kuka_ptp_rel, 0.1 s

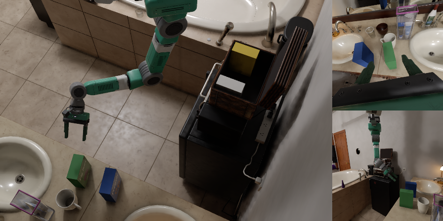R joints -9 11 1 91 43 -77 118, 501 228 287, 26 72 -65, 94 -34 0, 76. Torso joints 529. Base. Camera 137 947 1845, -5 -45 -89, -98 17 -3

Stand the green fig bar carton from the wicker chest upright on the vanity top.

END
